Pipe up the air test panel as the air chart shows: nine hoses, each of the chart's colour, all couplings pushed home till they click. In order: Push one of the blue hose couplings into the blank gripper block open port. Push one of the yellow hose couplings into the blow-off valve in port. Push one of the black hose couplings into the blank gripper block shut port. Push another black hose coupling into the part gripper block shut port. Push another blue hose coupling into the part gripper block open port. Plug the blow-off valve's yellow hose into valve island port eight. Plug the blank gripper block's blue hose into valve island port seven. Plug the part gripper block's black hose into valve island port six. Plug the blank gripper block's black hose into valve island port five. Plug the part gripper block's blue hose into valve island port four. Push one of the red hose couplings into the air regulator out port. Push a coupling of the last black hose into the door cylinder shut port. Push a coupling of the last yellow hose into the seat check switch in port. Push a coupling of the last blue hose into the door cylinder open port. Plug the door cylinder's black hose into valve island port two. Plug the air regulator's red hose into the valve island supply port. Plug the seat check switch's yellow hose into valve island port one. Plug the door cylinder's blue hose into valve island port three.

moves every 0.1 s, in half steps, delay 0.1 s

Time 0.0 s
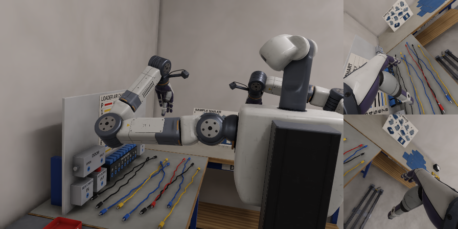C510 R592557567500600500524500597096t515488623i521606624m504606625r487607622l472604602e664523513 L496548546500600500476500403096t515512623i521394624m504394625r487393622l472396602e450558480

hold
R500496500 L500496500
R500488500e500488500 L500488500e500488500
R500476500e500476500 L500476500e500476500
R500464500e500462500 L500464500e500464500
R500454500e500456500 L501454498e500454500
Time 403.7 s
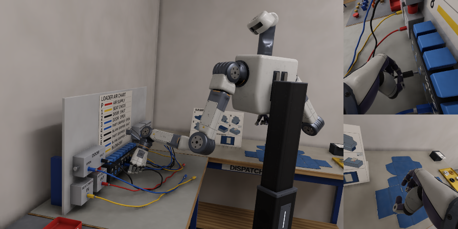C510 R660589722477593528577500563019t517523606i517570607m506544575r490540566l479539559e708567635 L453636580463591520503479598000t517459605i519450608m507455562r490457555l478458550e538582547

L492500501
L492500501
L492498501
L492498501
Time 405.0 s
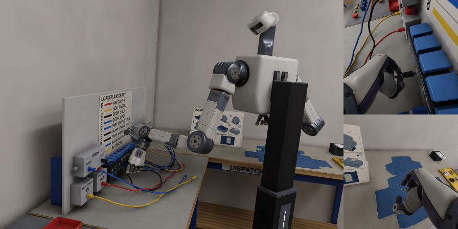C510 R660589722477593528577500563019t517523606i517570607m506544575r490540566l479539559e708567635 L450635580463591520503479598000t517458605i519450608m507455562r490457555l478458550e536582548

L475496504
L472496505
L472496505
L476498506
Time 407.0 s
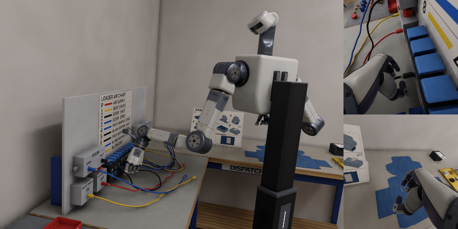C510 R660589722477593528577500563019t517523606i517570607m506544575r490540566l479539559e708567635 L448634580463591520503479598020t517478607i517429608m506456571r490460566l479461559e534581548

Li500501500
L501498498t500498500i500501500
L502492494
L505482488493500499500e496496486
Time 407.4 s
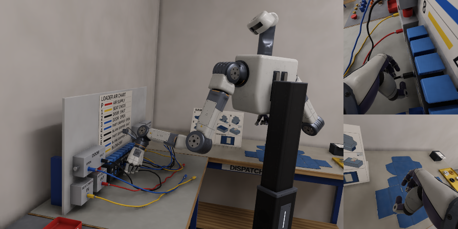C510 R660589722477593528577500563019t517523606i517570607m506544575r490540566l479539559e708567635 L448634580463591520503479598019t517477607i517430608m506456575r490460566l479461560e535581548

L509474484484500500500
L516464485479500500500
L528456487475502502500
L552446498470510503500
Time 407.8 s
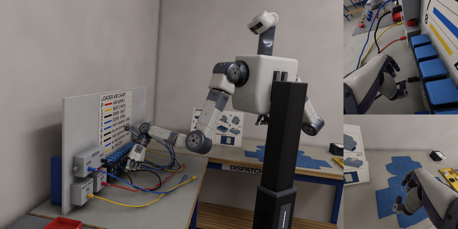C510 R660589722477593528577500563019t517523606i517570607m506544575r490540566l479539559e708568635 L451628577463592511503490599018t517476607i517430608m506456575r490460566l479461560e534581546

L579442516469522502500e523498467
L599448548480542501500e534496453
L605458574494560500500e539494444
L606472591505570497500e538492448
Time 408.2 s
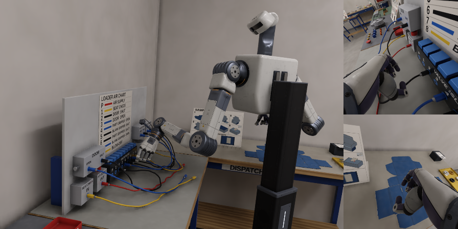C510 R660589722477593528577500563019t517523606i517570607m506544575r490540566l479539559e708567635 L469617584463593505529506596018t517476607i517430608m506456575r490460566l479461560e540580537

L607478600510570495500e529492459
L602488606508556497500e521502494
L599498614505538497500e519518536
L590512622503514497500e539534585
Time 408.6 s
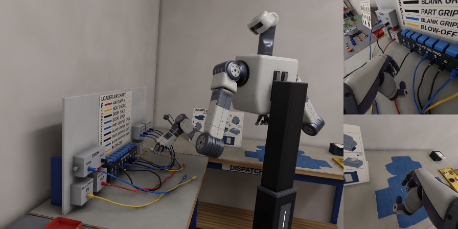C510 R660589722477593528577500563019t517523606i517570607m506544575r490540566l479539559e708567635 L488614602469593522561502579018t517476607i517430608m506456575r490460566l479461560e544580533

L584524625503498497500
L583532627501488498500
L584534625500486500500
L583538621500484500500e544506629
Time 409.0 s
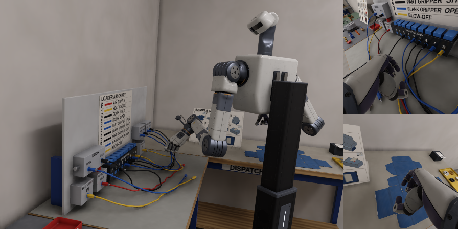C510 R660589723477593528577500563019t517523606i517570607m506544575r490540566l479539559e708567635 L505618626470593522560500580018t517476607i517430608m506456575r490460566l479461560e553586553

L578546617501480498500e516494624
L568566605501472498500e489484621
L554584590501466498500e478474619
L537586567500464500500e478470606
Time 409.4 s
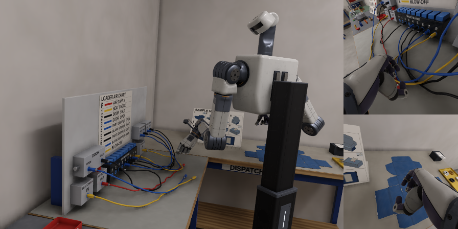C510 R660589722477593528577500563019t517523606i517570607m506544575r490540566l479539559e708567635 L521632650466593516543500590018t517476607i517430608m506456575r490460566l479461560e557584585

L524572545501470498500e483470586
L511542521501482498500e489480549
L503518505
hold
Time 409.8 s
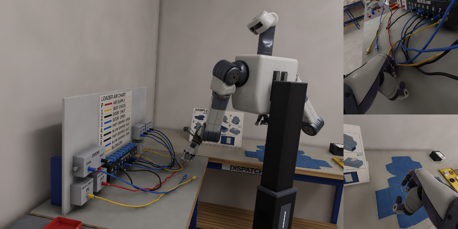C510 R660589723477593528577500563019t517523606i517570607m506544575r490540566l479539559e708567635 L525642656463592511530500595018t517476607i517430608m506456575r490460566l479461560e555580596

hold
L500500500
L500506500t501496500i501505500
L503516500e488496505
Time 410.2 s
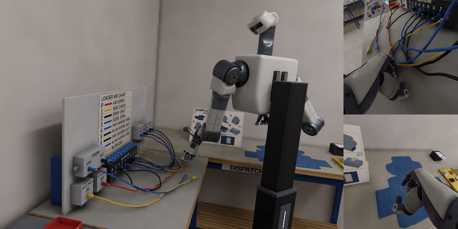C510 R660589722477593528577500563019t517523606i517570607m506544575r490540566l479539559e708567635 L525642656464593511530500595018t517476606i517430608m506456575r490460566l479461560e555579596

L501524498i500505500e482494508
L500524500t500498500i500503500e484494510
L505518497500502497500t500498500e490500502
L517508493500508497500t500498500e488506487
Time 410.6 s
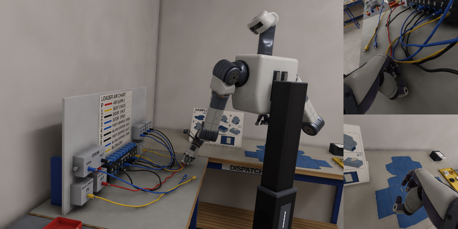C510 R660589722477593528577500563019t517523606i517570607m506544575r490540566l479539559e708567635 L525646656464593511530500595011t518472607i518435608m506456574r490460566l479461560e552579598

L529506485500514500500t500498499i501504499m500500499r500500499e488512471
L543504479500520500500t500492496i501510496m501500497r500500497l500500498e489516461
L552504474501524498500t501487494i502514493l501500497e496518454
L556502472501526498500t500501501i499497501m500500501r500500501l500500501e512518450
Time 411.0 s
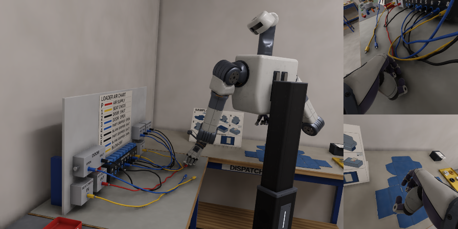C510 R660589722477593528577500563019t517523606i517570607m506544575r490540566l479539559e708568635 L531646653466593515540500592002t518466604i519442605m506457572r490460564l479461558e550580594

L548494476500522500500i498490504m500500503l500500502e525518453
L530476484500514500500i497487506m500500503e527514463
L512464489500518500500i499495502e520514459
L499466486501540498500i500501500e500514436
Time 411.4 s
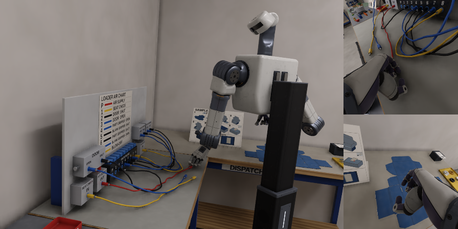C510 R660589722477593528577500563019t517523606i517570607m506544575r490540566l479539559e708568635 L539643649468593519552500585008t518469606i517435608m506457575r490460566l479461560e553584585

L494476476498560499500e468510416
L493478472500570500500m500500499e438502410
L495480472500572500500
L495486472498572499500
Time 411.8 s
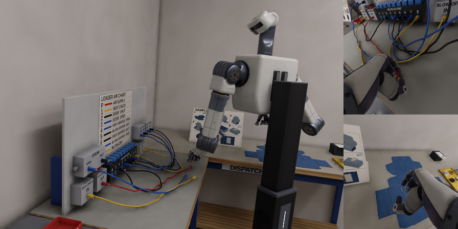C510 R660589722477593528577500563019t517523606i517570607m506544575r490540566l479539559e708567635 L538638646479593530582500558008t518469606i518436608m507457574r490460566l479461560e548585570

L494492476498572499500
L493500478500572500500e412466430
L490504478500572500500e407456436
L490506478500570500500e409450443
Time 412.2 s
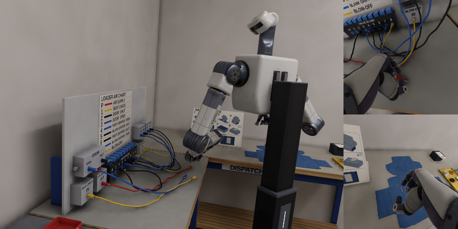C510 R660589722477593528577500563019t517523606i517570607m506544575r490540566l479539559e708567635 L538636641496593535599500511008t518469606i518437608m507457574r490460566l479461560e531581555

L490506478501570498500e413444447
L492508479501572498500e416438453
L490508481501564498500e428440463
L491506486500550500500
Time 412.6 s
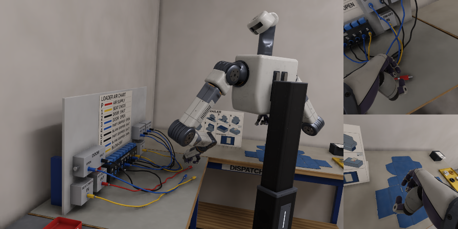C510 R660589722477593528577500563019t517523606i517570607m506544575r490540566l479539559e708568635 L537638637513594533593500463008t518469606i518437608m507457574r490460566l479461560e514570545

L494504492501532498500
L497500497501516498500
hold
L502500501
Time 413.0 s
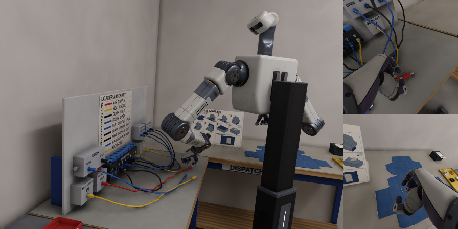C510 R660589722477593528577500563019t517523606i517570607m506544575r490540566l479539559e708567635 L536638635520593530584499445008t518469606i518437608m507457574r490460566l479461560e506563541

hold
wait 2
L492512501500502500500
L485524502500506500500
L483532504
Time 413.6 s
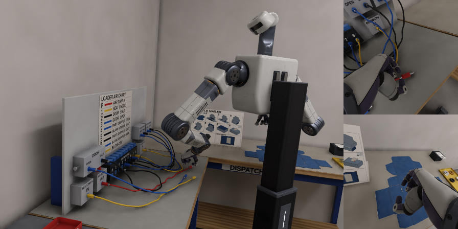C510 R660589722477593528577500563019t517523606i517570607m506544575r490540566l479539559e708567635 L535640635520593530583499445008t518469606i518437608m507457574r490460566l479461560e506563541

L487532502500504500500
L494530500
L497524500
L500514500
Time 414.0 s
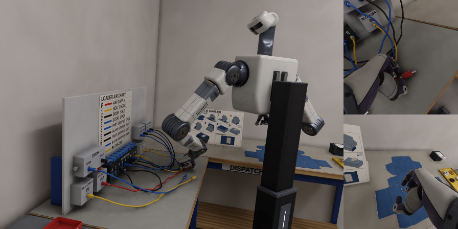C510 R660589722477593528577500563019t517523606i517570607m506544575r490540566l479539559e708567635 L533646635521593529582499442008t518469606i518437608m507457574r490460566l479461560e507564542

hold
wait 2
Lt500496500i501505500
L500502497
hold
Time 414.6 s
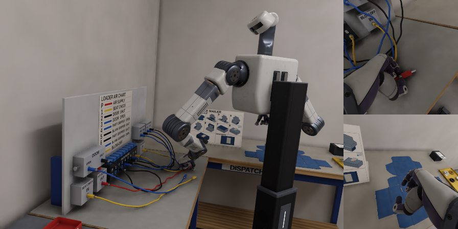C510 R660589722477593528577500563019t517523606i517570607m506544575r490540566l479539559e708567635 L533647636521593529582500442006t518469606i518438608m507457574r490460566l479461560e507565542

Lt499498500i500505500
hold
Lt500502500i499500500
Lt500494497i501506497m500500499r500500499l500500499
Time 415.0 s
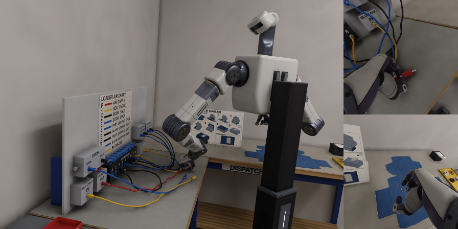C510 R660589722477593528577500563019t517523606i517570607m506544575r490540566l479539559e708567635 L533647635521593529582499442000t518465606i519444608m507457574r490460566l479461560e507565542

L500500500t502487493i503512492m500500497r500500497l501500497
L500494500t502485492i503514491
L500488500t501490495i502509495m500500497r500500497l501499497
L500480500t500494498i501506498m500500497r500500497l501499497e489490501
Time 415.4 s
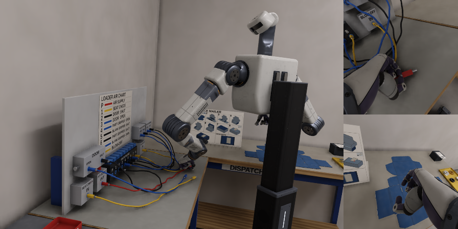C510 R660589722477593528577500563019t517523606i517570607m506544575r490540566l479539559e708568635 L533647635521593529582499442000t518462604i519446606m507457571r490460564l479461557e507565542

L500472500m500500497
L499462502t501493497i502508497m500500497r500500497l500500498
L499452502m500500497l500500498
L499458502t501492496i501508496m500500497r500499497l500500498
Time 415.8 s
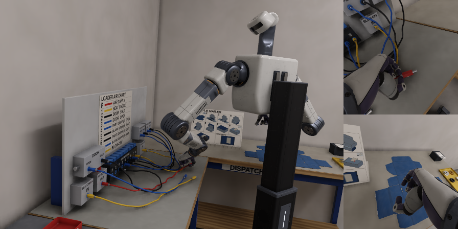C510 R660589722477593528577500563019t517523606i517570607m506544575r490540566l479539559e708567635 L533642635521593529582499443000t518462606i520446607m507457568r490460560l479460554e505562541

L500476500m500500497l500499498
Li499508496r500499498
Lm500499498r500499498
Li501508495l500499499
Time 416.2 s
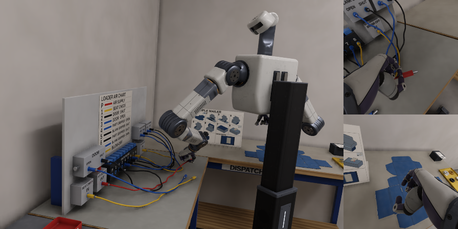C510 R660589722477593528577500563019t517523606i517570607m506544575r490540566l479539559e708567635 L533636635521593529582499443000t518463606i519447608m507457564r490459557l479459552e503560540

Lm500499499r500499499
Lr499498499
hold
Li499508495
